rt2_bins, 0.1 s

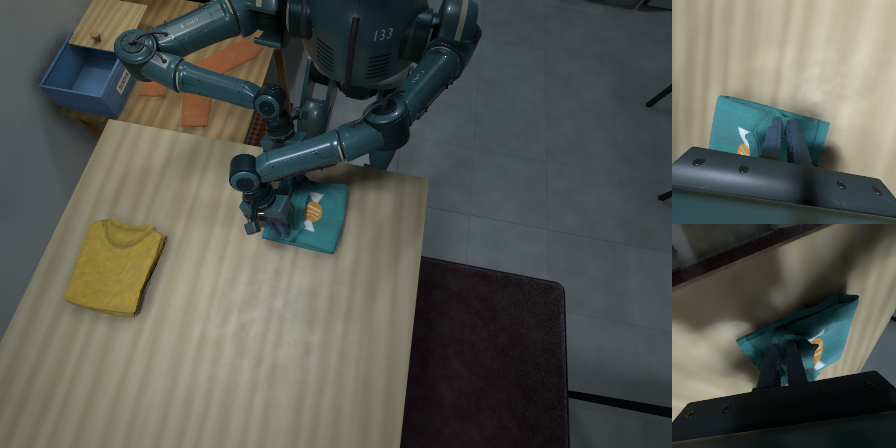R 371 -82 47, 39 33 -86, 0 94 35, 9. L 528 -75 48, 23 34 -91, 0 -94 -35, 9. Base. Camera 771 86 884, -33 -4 -94, -23 97 4

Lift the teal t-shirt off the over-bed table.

0 128 128 129 128 128 128 157 128 128 129 128 128 128 159 128 128 128
